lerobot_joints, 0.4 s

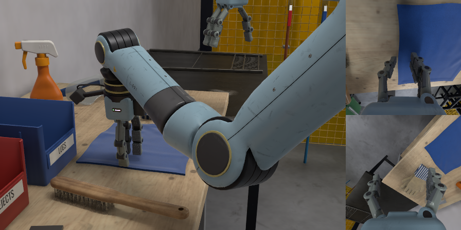R joints 73 -22 36 -7 -109 19, 629 -11 206, 0 0 -100, 0 100 0, 104. L joints 30 17 83 20 -109 -137, 530 343 24, 6 -8 -100, 68 -72 10, 36. Torso joints 530. Camera -155 682 398, 78 -52 -35, -55 -83 0
{"right_j1.pos": 72.8, "right_j2.pos": -21.9, "right_j3.pos": 35.6, "right_j4.pos": -7.0, "right_j5.pos": -108.7, "right_j6.pos": 18.6, "right_grip.pos": 100, "left_j1.pos": 30.1, "left_j2.pos": 16.7, "left_j3.pos": 82.6, "left_j4.pos": 20.4, "left_j5.pos": -108.6, "left_j6.pos": -137.3, "left_grip.pos": 35, "t1.pos": 529.9}

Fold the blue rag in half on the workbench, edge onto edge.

{"right_j1.pos": 72.9, "right_j2.pos": -21.9, "right_j3.pos": 35.5, "right_j4.pos": -7.0, "right_j5.pos": -108.6, "right_j6.pos": 18.7, "right_grip.pos": 100, "left_j1.pos": 29.6, "left_j2.pos": 16.7, "left_j3.pos": 82.5, "left_j4.pos": 20.3, "left_j5.pos": -107.8, "left_j6.pos": -137.3, "left_grip.pos": 35, "t1.pos": 530.0}
